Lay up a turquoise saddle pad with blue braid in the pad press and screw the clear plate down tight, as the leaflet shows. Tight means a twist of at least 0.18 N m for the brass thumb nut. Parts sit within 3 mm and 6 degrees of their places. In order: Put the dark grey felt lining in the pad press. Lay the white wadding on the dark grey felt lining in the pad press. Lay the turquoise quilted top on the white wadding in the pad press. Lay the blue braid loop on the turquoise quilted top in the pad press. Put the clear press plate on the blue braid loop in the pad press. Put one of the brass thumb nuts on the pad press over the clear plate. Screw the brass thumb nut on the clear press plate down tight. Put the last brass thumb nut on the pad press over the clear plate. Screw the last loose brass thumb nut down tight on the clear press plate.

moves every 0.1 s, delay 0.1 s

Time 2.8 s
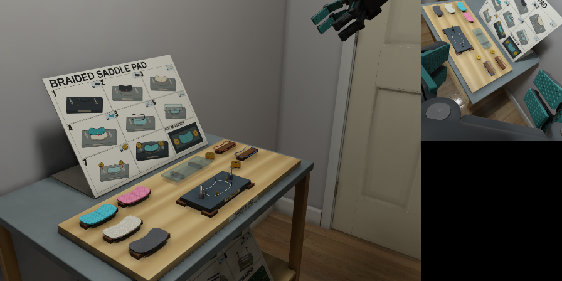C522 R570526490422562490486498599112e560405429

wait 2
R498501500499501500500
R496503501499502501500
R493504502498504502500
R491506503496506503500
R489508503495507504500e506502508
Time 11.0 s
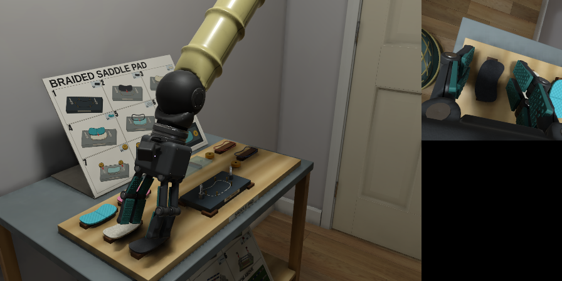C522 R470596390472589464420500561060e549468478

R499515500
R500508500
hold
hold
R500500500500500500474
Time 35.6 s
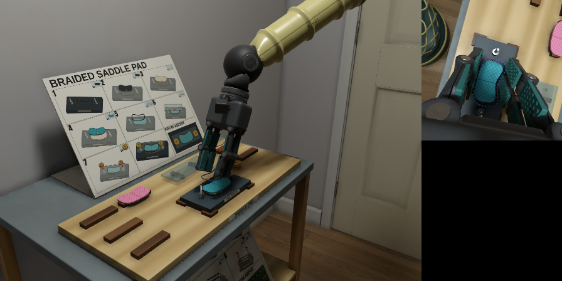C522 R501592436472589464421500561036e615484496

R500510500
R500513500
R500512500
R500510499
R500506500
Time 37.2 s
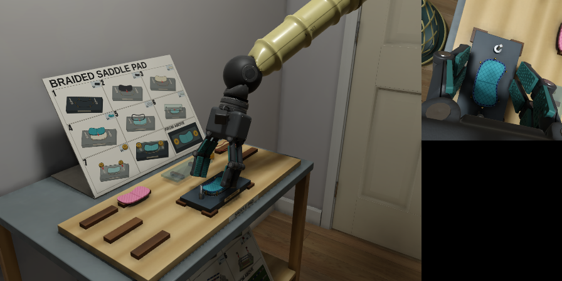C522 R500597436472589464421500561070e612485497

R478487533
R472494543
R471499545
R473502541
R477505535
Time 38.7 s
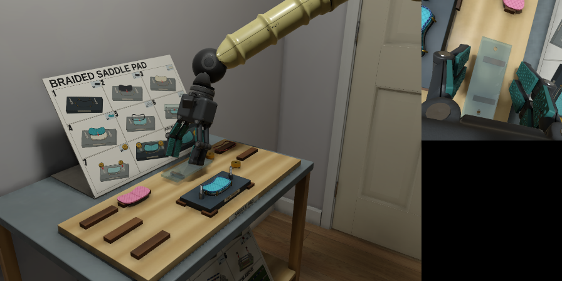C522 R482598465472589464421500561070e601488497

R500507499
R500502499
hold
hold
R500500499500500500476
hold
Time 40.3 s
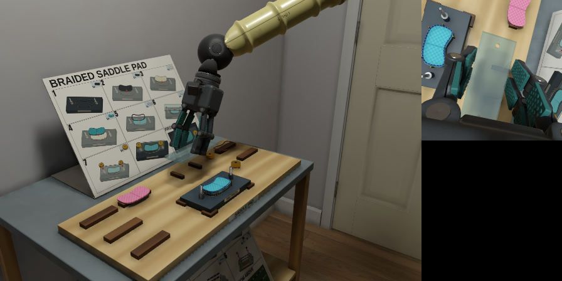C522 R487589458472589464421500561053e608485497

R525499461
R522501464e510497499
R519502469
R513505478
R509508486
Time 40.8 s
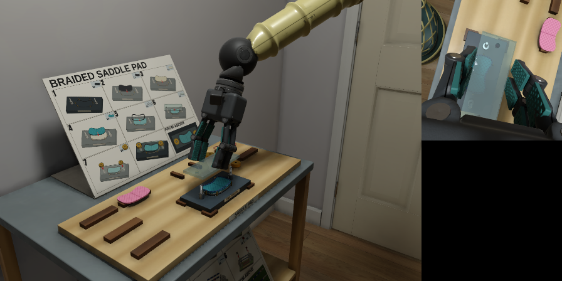C522 R499589439472589464421500561053e616484496

R504507493
hold
hold
hold
R500503500
R500506500
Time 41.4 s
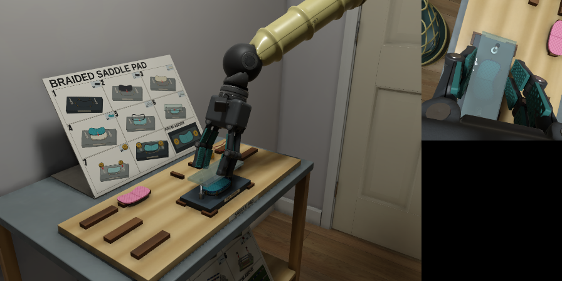C522 R500591437472589464421500561053e615484496

R500508499
R500508499
R500509499
R500509500
R500508500
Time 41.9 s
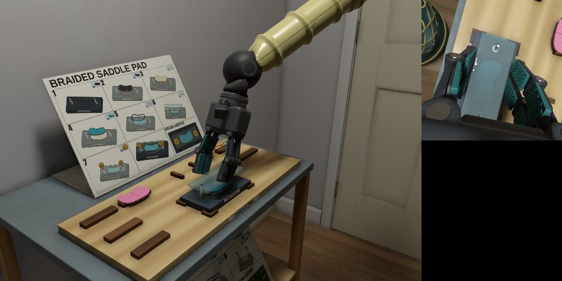C522 R500596437472589464421500561053e613485497

R500507500
R500504499
R500501499
hold
hold
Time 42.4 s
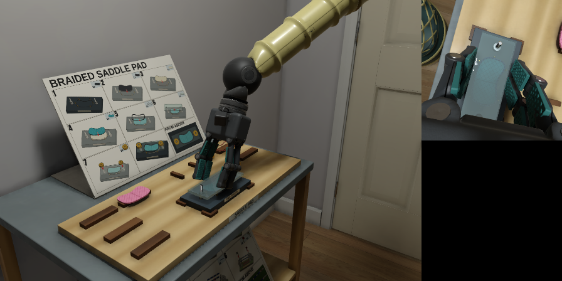C522 R500599437472589464421500561053e611486497

R500500500500500500515
R500500500500500500511
hold
R500499499
R500492499
R500480500
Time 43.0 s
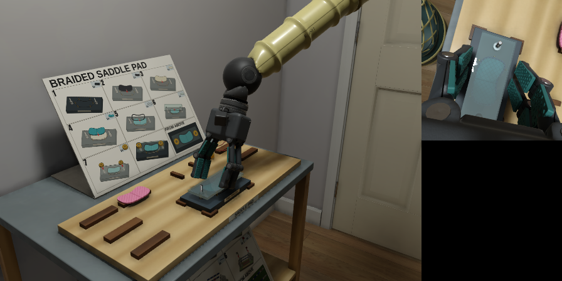C522 R500599437472589464421500561064e611486497

R504474510504496499500
R511476525511489498500
R516484539516484496500
R518493547518482494500
R519499550518480492500
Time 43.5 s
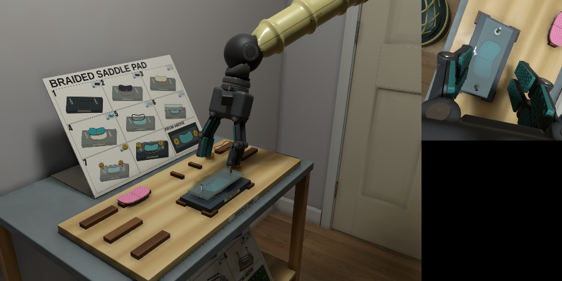C522 R505588446478594473413494550064e620484496

R520500551518480491500
R519505546516480491500
R516513538513480491500
R510521526509480494500
R504523512505480497500
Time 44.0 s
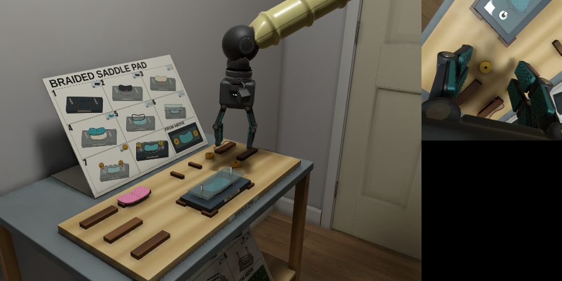C522 R514591471497600496401498514064e621480495

R502518503503485499500
R500508499501492499500
hold
hold
hold
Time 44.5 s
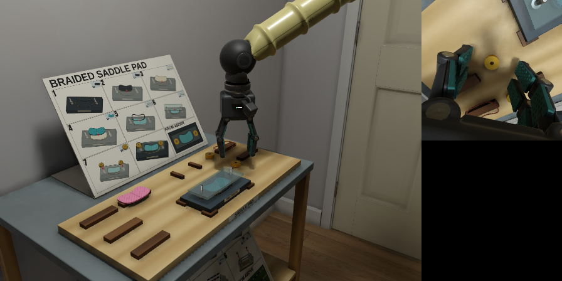C522 R515598474500600500400500491064e616480495

R500506500500501501476
R500511500
R500515500501500500500
R499515500
R499513500
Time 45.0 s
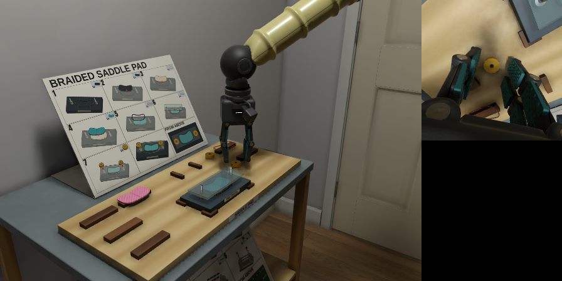C522 R515602474500600500400500492040e614480496

R500509500
hold
hold
R499499499
hold
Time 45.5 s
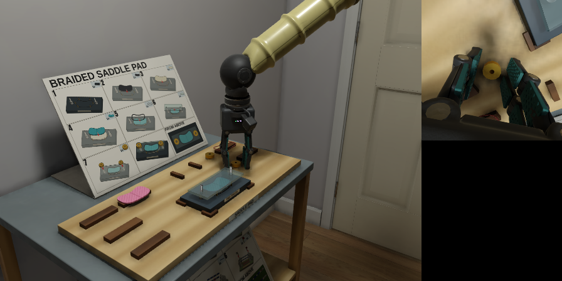C522 R515607474500600501400500492040e612481496

R500500500500500500460
hold
hold
R500499499
R500497499
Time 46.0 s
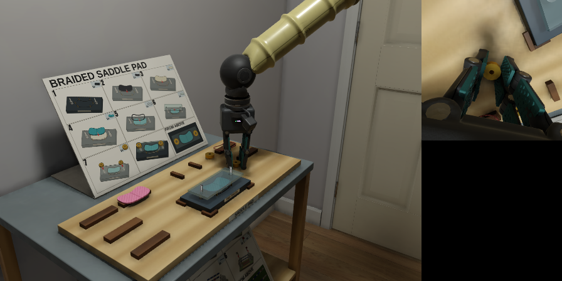C522 R515607475500600500400500492021e612481496

R500486499
R500474499500497500500
R499464497500480500500
R499459493500461499500
R495465479500451499500e504490497
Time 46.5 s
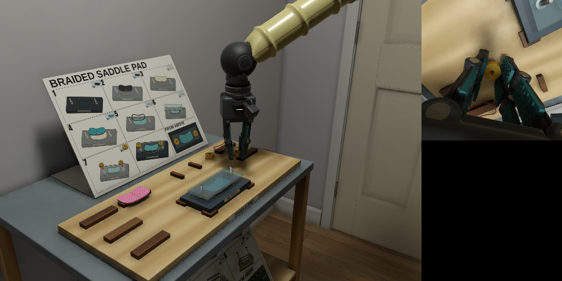C522 R515599474499600500401499487021e617479495

R492475465500448499500e489487497
R490487458500447499500e477485497
R490495459500448499500e474487498
R493500466500448499500
R495501476499451500500
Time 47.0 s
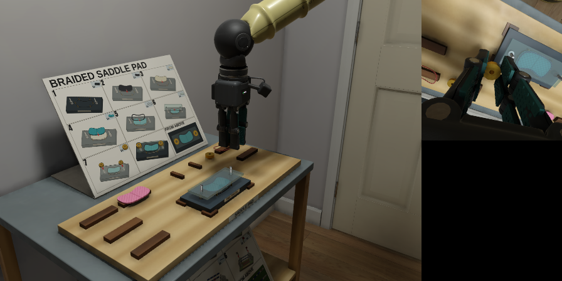C522 R511586458500600501459501409021e611472494

R497500486499467500500
hold
R500500499500498500500
hold
hold
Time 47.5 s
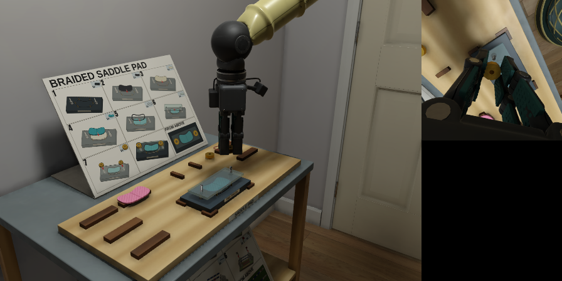C522 R510586451500600500506500400021e607471493

hold
R501505498
R501512498
R502516498
R502516498
R501514498
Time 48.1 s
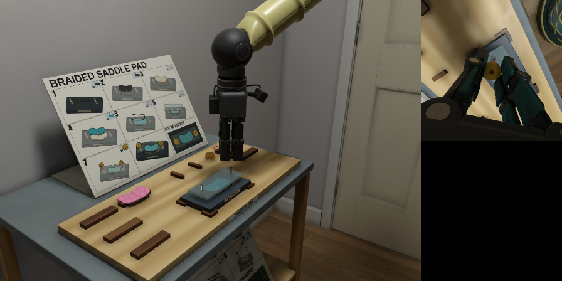C522 R510590451500600500506500400021e604472493

R500512499
R500509500
R500507500
R500504499
R500501499
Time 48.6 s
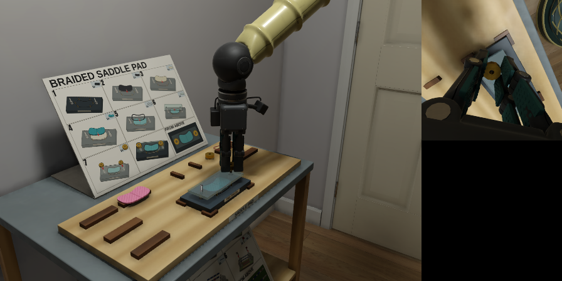C522 R511597450500600500506500400021e601474494

hold
hold
R500498499500521500500
R500499499500542500500
R500499499500550501500e503503501
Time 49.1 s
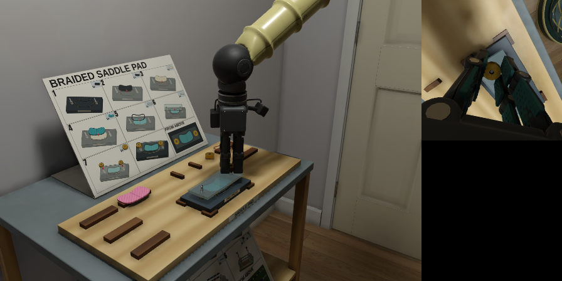C522 R511597450500600500502500400021e601474494

R500498499500551501500
R500498500500551500500
R500498499500551500500
R500498499500552501500e504503501
R500498499500551501500
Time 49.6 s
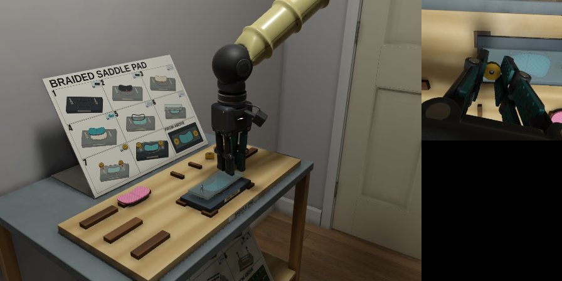C522 R511597450500600500416500446021e601474494

R500498499500551501500
R500498499500551501500
R500498499500551501500
R500498499500551501500e503504501
R500498499500551501500
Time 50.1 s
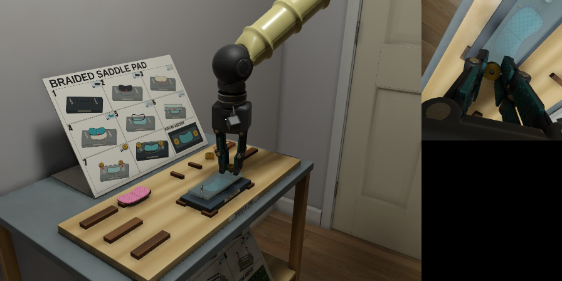C522 R511597450500600500407500538021e601475494

R500498499500551501500
R500498499500551501500
R500498499500551501500
R500498499500551501500e502502500
R500498499501551501500
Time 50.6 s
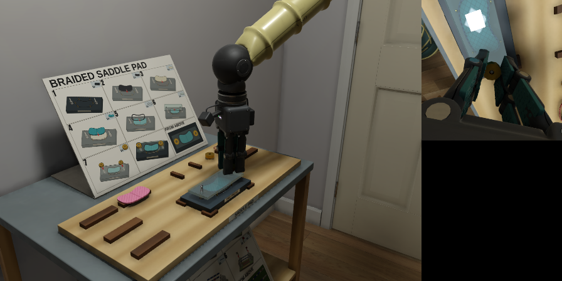C522 R511597450500600500468500595021e602476494

R500498499501551500500e502503501
R500498499500551500500
R500498499500551501500
R500498499500551501500
R500498499500552500500
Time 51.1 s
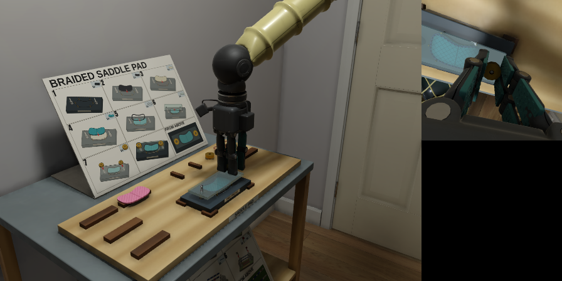C522 R511597450500600500565500576021e603477495

R500498499500552500500
R500498499500551501500e501503500
R500498499500550501500
R500498499500551500500
R500498499500551500500e502503501
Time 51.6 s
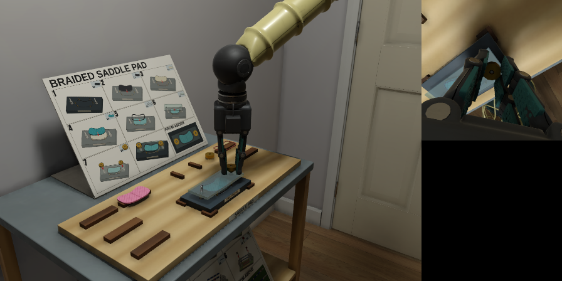C522 R511597450500600500600500491021e603477495

R500498499500541501500
R500498499500522501500
hold
hold
R500498499500496500514
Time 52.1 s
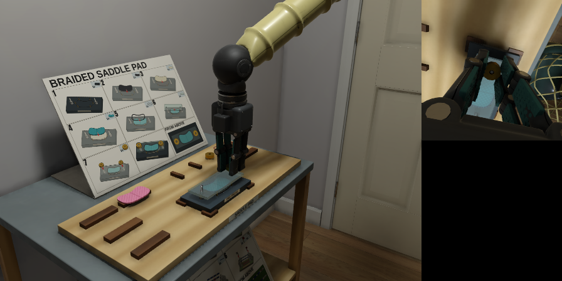C522 R511598450500600500578500438021e603478495

R500498499500490500500
R500498499500474500500
R500500499500458500500
R500500500500450500500
R500500500501449500500
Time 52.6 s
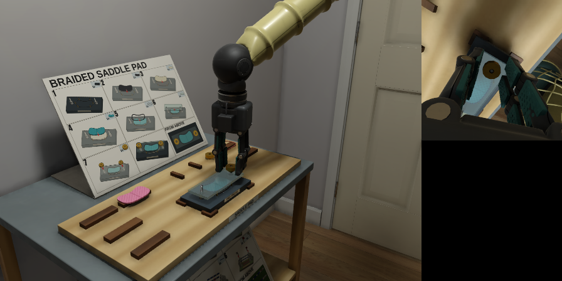C522 R511597450500600500592500461035e603478495

R500500500501449500500e500501500
R500500499500450499500
R500500500500449499500
R500499500500449500500
R500499499500449500500
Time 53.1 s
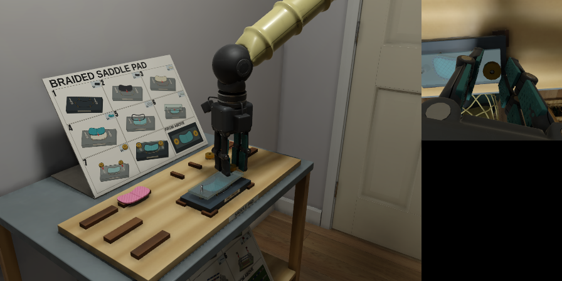C522 R511597450500600500580500560035e602477495

R500499499500449499500
R500499499500450499500e500500500
R500500499500449500500
R500500500500448500500
R500499500500449500500
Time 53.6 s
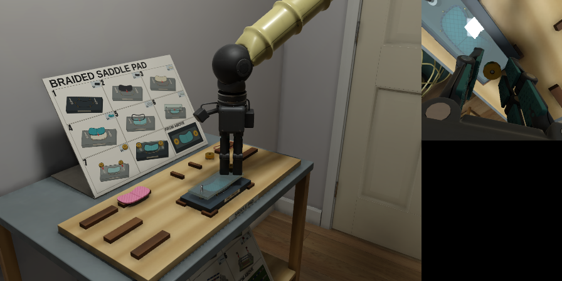C522 R511597450500600500498500600035e602476495

R499499499500450499500
R500500499500449499500
R500500500500449500500e500501500
R500500500500449500500
R500500499500449500500
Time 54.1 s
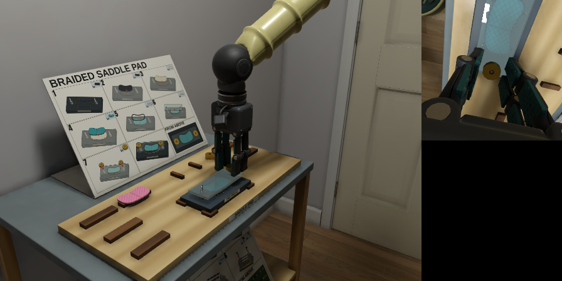C522 R511597450500600500417500556035e602475494

R500499499500449499500
R500499499500449499500e500500500
R500499500500449500500
R500500500500449500500
R500500500501449500500
